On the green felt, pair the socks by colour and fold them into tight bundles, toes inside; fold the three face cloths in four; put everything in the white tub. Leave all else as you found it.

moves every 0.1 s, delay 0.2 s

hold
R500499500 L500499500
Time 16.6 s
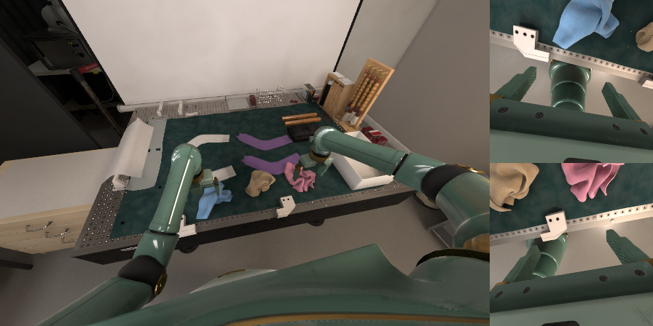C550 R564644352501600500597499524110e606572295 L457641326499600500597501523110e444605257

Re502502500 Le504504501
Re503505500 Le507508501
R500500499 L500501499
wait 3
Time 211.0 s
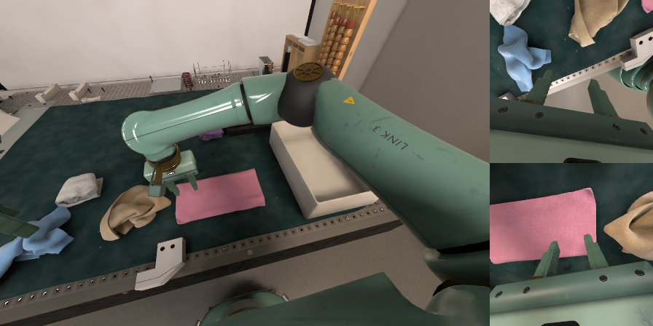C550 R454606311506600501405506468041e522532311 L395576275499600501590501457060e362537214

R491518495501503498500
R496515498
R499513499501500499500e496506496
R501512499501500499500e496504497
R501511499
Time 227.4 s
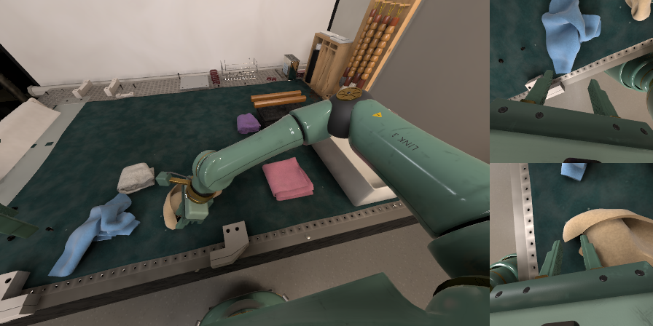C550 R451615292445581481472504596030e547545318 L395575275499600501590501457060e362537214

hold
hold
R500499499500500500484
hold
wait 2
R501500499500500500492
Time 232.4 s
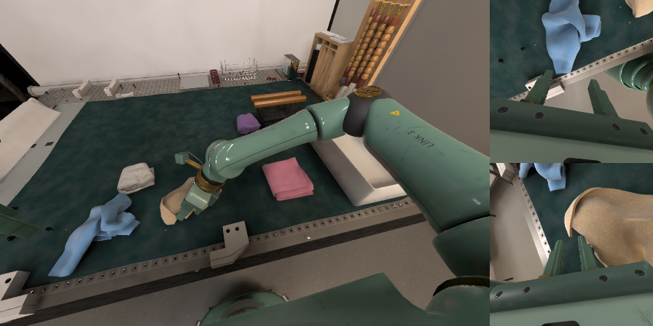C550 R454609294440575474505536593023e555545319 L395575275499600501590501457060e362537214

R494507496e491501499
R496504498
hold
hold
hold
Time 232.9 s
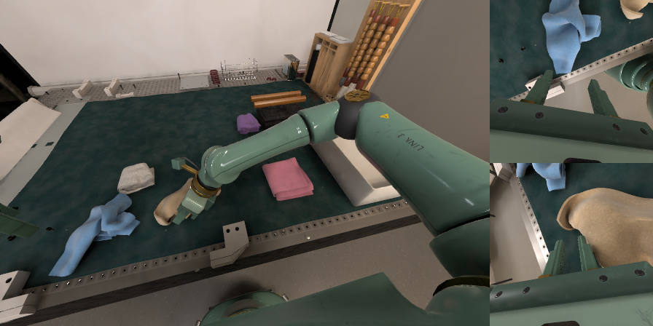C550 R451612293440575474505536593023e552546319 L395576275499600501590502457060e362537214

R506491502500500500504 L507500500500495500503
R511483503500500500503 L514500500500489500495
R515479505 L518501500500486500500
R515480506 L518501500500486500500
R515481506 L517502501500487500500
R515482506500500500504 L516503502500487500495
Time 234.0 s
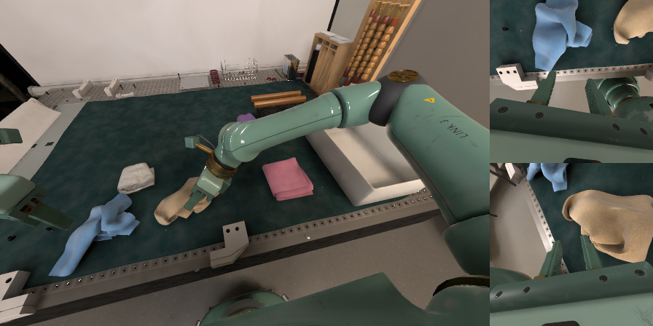C550 R463597299439575475506536593032e567536319 L409578277498600500600502496050e362537225

R514489509503499496503 L515504503501486499500
R515490509503499495500 L514505502500487499500
R516490510504498494500 L514505503500487500497
R516490510505498492500 L514505503500486500500
R515490511506498491504 L514506504500486500500
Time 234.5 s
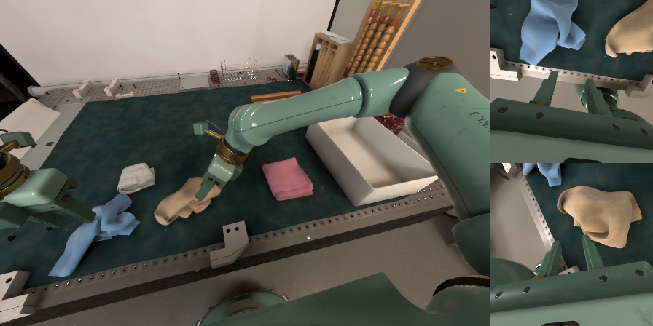C550 R471591303445580477506531595035e572530318 L417580279498600500598502520043e364537232

R515490511507497490500 L514507503500487500500
R516492512507497489500 L514508503501487500496
R517493513508497488500e496476496 L514508503501486499500
R518494513508497488503e493475495 L513508502500486499500
R517494513508496487500e490478496 L513509502500487500500
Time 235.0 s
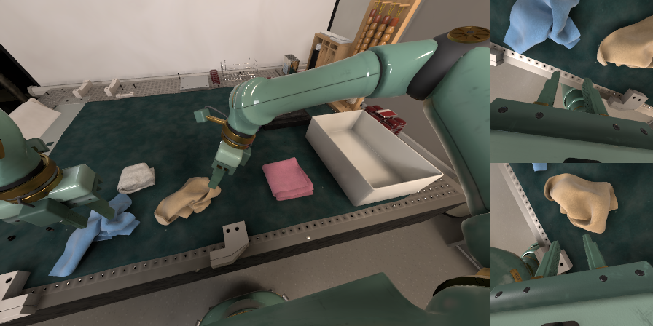C550 R479587310460591485506519598039e572520316 L424584281498600500590502544039e366537239

R517494514509496486500 L513510502500487500497
R518495515509496485500 L513510504500486500500
R517494514508496485500 L512508504501487500500
R511497507505497490500 L508505501501492500500
R505499503503499496505
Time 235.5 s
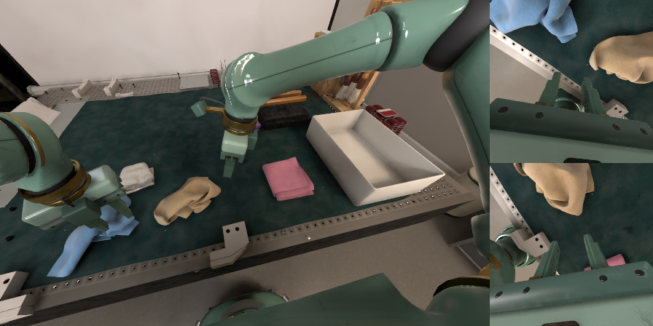C550 R489583317484599498502503600042e567509313 L431589283498600499576502565036e369538246

R501500500
hold
R500499499500500500497
hold
hold
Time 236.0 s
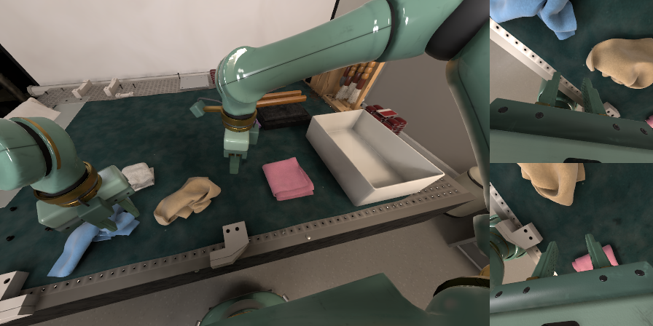C550 R491583318490599501500499600047e565508313 L432590283498600500573502569036e369538247

R500500500 L504505503500497500500
L508511507500495500503
L510514509500494500500
L509513509500494500494
L509513508500494500500
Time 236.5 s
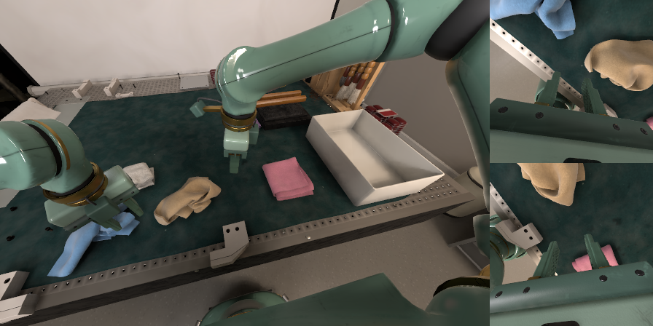C550 R491583318490599501500499600044e565508313 L433592285498600499570502571039e370539249

L509513508500494499500
L509514509501494500500
L509515509501494500497
L509515509500494500500
L508513508500495500500
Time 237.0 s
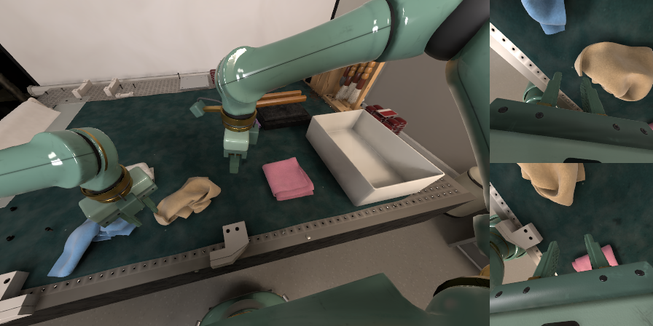C550 R491583318490599501500499600044e565508313 L439600290498600499561502579030e375544256

L505508505501497500500
hold
R500499499 L500500499
hold
hold
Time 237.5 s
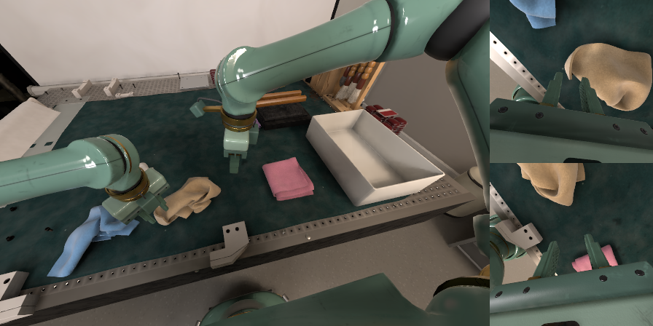C550 R491583318490599501500499600044e565508313 L441605293498600499556502583030e377547259

hold
L501505499
L501511499500500500503
L501514500
L501513499500500500495
L502513499
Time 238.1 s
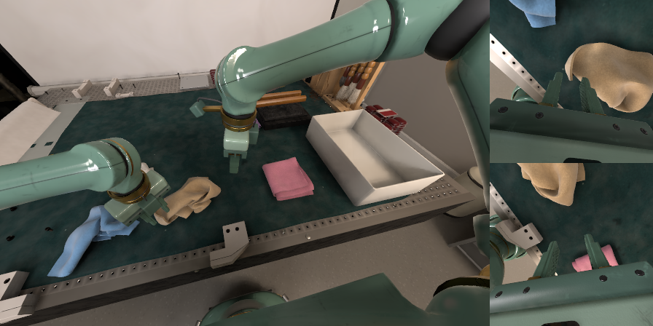C550 R491583318490599501500499600044e565508313 L441608293498600499556501583033e377549259

L502511499
L501507499
hold
hold
hold
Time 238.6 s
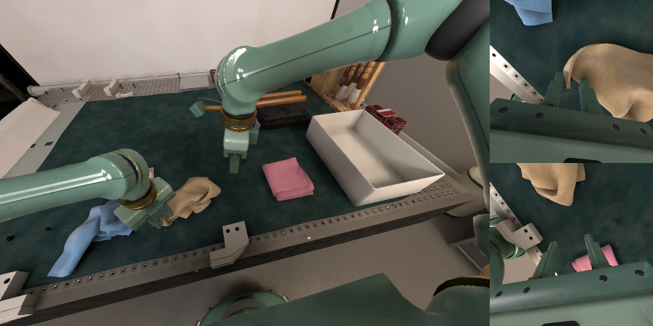C550 R491583318490599501500499600044e565508313 L442613292499600499556502583028e378552259

L499500499500500500481
L499499498500500500472
hold
L500498498
L500497499
L500496499
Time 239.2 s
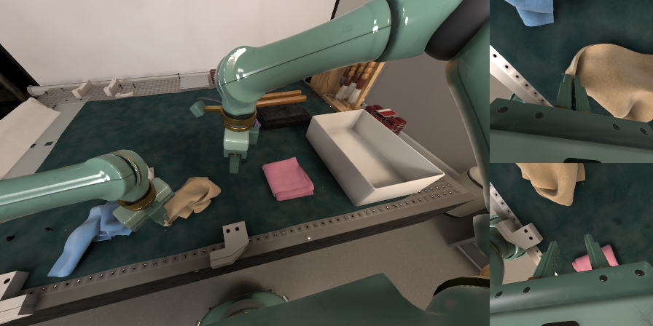C550 R491583318490599501500499600044e565508313 L442613292499600499556501583003e377552258

hold
hold
hold
L497494500500505500500
L495488499500510500500e497497495
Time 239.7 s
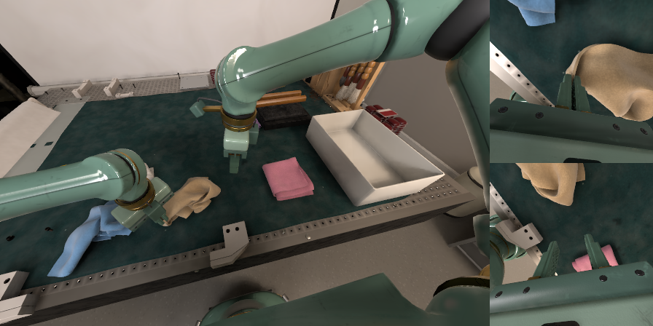C550 R491583318490599501500499600044e565508313 L441612292499600499556501583003e377551258

L494485499500512500500
L494486499500512500500
L494487500500512500500
L494487501499513500500
L495487501499513500500
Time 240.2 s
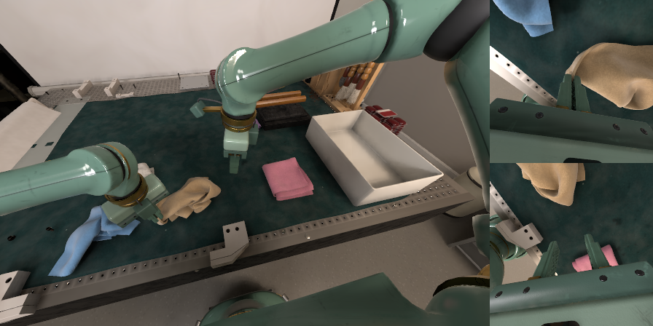C550 R491583319490599501500499600044e565508313 L439607292499600500570501571003e375549256

L495487501500513500500
L495488501500514500500
L495488502500514500500
L495488504500514500500
L495488505501514499500
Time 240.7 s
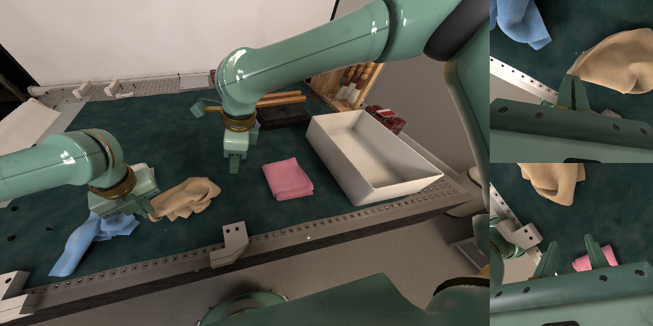C550 R491583319490599501500499600044e565508313 L436600292499600499585501552003e374546254

L494489505501515498500
L494489505501515498500
L495489506501515498500
L495488507501515498500
L495489507501515498500
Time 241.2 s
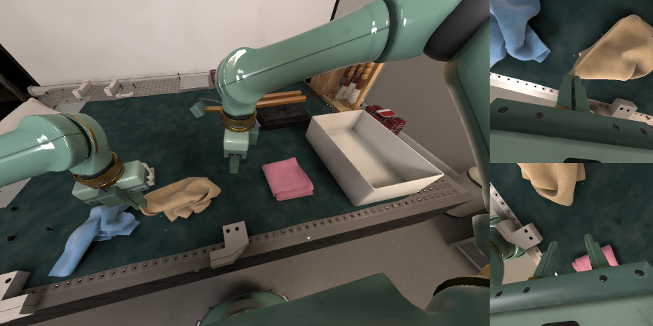C550 R491583319490599501500499600044e565508313 L433594295502600501596498528003e372545252

L495489507501515498500
L495490507502515498500
L495491508502515498500
L495492507502515499500e500505499
L496492507502515499500
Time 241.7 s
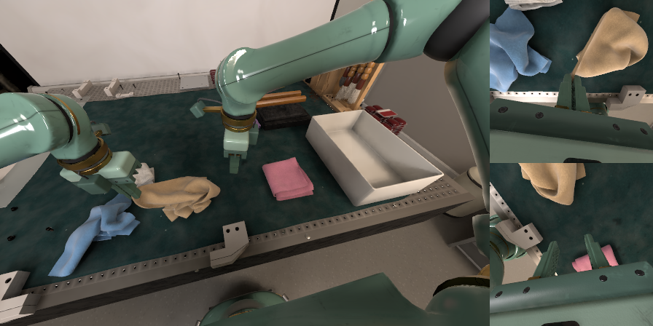C550 R491583319490599501500499600044e565508313 L430589299506600502600494501003e372544251

L497493507502514498500
L497493507502514498500
L497492506502514499500
L498492506502514499500
L498493506502514499500
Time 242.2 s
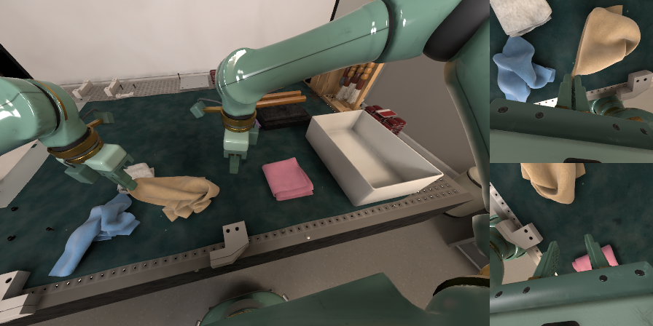C550 R491584319490599501500499600044e565508313 L428585303510599504596491475003e372546251

L498494506503514499500
L498494506503513499500
L497494506502513498500
L497495505502513498500
L498496505503514499500
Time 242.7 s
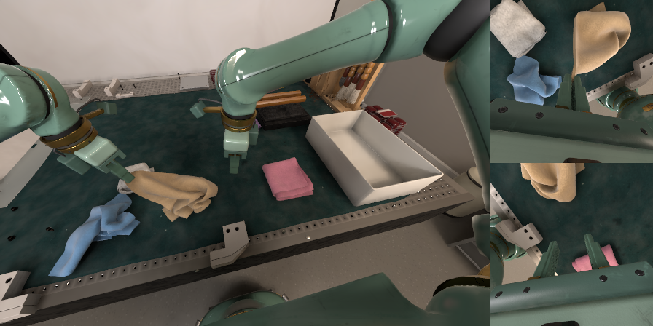C550 R491583319490599501500499600044e565508313 L427582306513599505587491452003e373547252

L498496506503514499500
L498496506503513499500
L499496506503513499500
L499497505503512499500
L499497503502508499500
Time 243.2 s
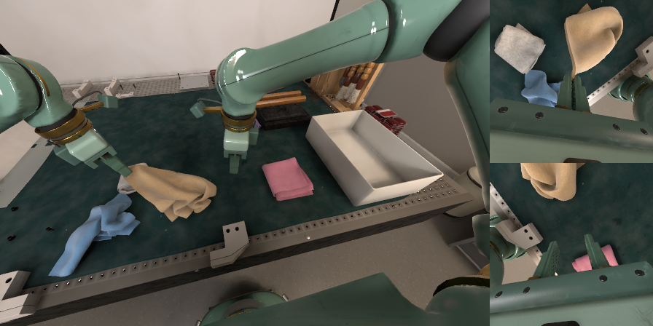C550 R491583319490599501500499600044e565508313 L425580309516598506574491434003e373548253

hold
L500499500
hold
hold
hold
hold
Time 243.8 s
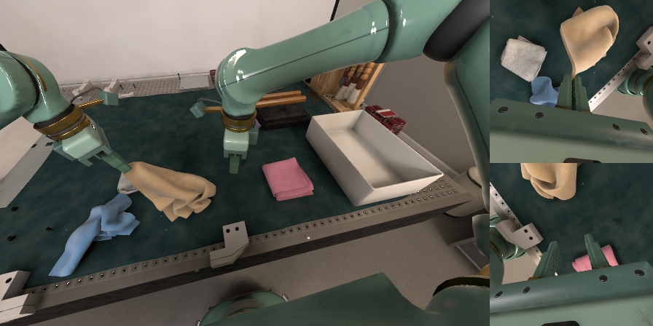C550 R491583319490599501500499600044e565508313 L425579311518598506566493425003e374549253

R492505503499505499500 L501499496500501500500
R483511507498509499500 L503498493
R478514509498511499500 L503498491500502500500
R478513510499511499500 L503498491
R479513509499511499500 L504497491501502500500e498502497
R480512509499511499500 L504497491501502500500e499502498
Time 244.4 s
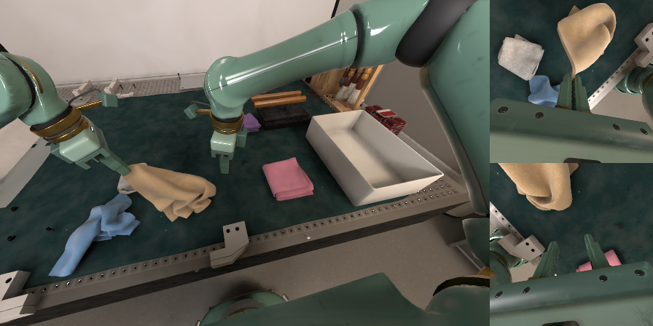C550 R484588322492600500513502599044e558510314 L426579308518598506565493424003e373548252

R480512509499512499500 L503498491500502500500
R479512509499512499503 L503497490500502500500
R479512509499511499500 L503497490500502500500
R478512510499511499496 L503497491500502500500
R479512510499511499500 L503498492500502500500
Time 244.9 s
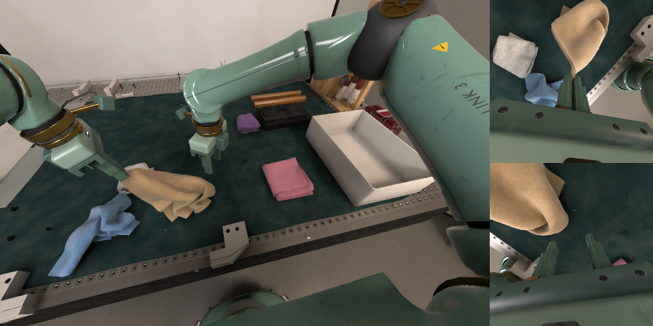C550 R472595327494600498535504594047e542516315 L428577303518598507562494422003e372548250

R479513509499511499500 L503498491500502500500
R479513509500511499500 L503497491500502500500
R479512510500511499500 L503497490500502500500
R479512510500511499500e475524494 L503498490501502500500
R480512509499511499500e477527493 L502498492501502500500
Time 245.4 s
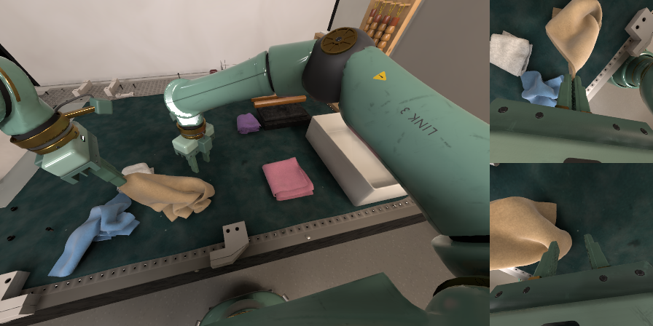C550 R460602332497600497553504585043e528524312 L429576299518598506559494420003e371547248

R487508505e485517494 L502499495
R495503501500503500500e495505497 L501499498
Re501501500
R501500500501500500500
hold
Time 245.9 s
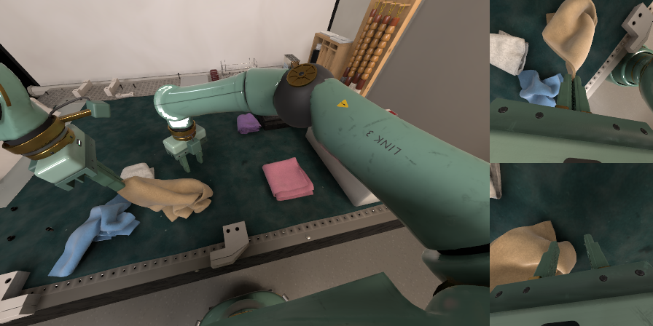C550 R455606335497600496562505579043e521532310 L430576296519598506558494419003e370547247

hold
hold
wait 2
L498490494
L497480488
L497478484
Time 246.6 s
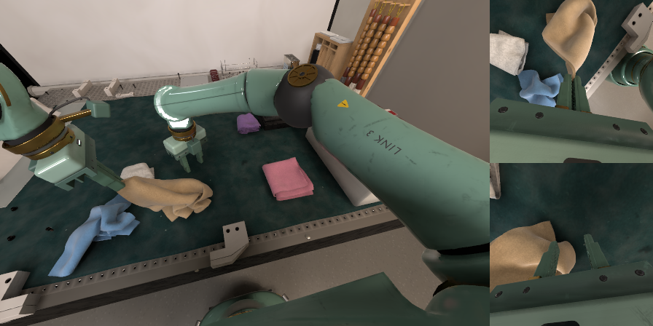C550 R455606335498600497561504579043e521532310 L430576296519598506558494419003e370546247

L498482483
L498487483
L498492483
R500499499 L498497481
L498501480
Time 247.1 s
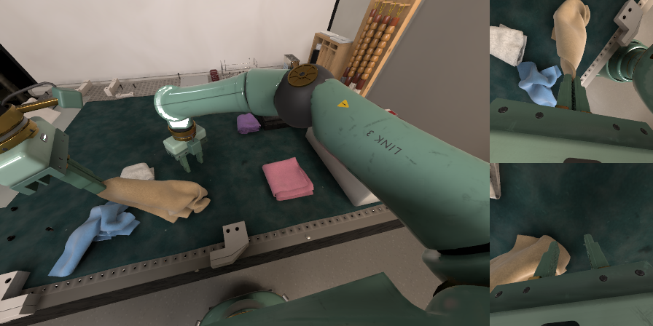C550 R455606335498600497561504579043e521532310 L428567288518598507558495419003e367540241

L499505481
L500507484
L501509488
L501512492
L501516495
